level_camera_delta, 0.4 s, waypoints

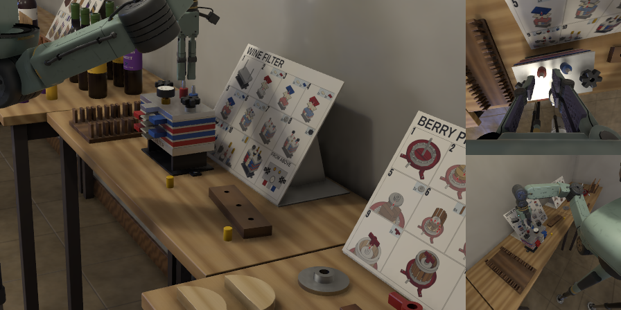R -106 434 1780, 0 100 0, 29 0 -96, 31. Base. Camera 655, 1 34 94, 100 -3 0

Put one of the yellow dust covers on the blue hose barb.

R496485350500500500503 B500500500
